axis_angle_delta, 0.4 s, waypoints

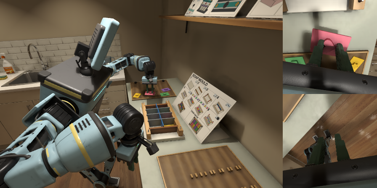R 420 -360 201, 0 0 -100, -24 -97 0, 22. L 414 315 128, 1 0 -100, -100 2 -1, 26. Base. Camera 519 -677 674, -15 86 -49, 99 15 -4

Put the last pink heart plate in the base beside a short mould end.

right position: 0.0 0.0 -0.1; rotation: 0.44 0.90 -0.04 0.1
left position: 2.1 -13.4 -1.1; rotation: -0.01 0.00 1.00 14.8; gripper: 0.1
base: 0.0 0.0 0.0
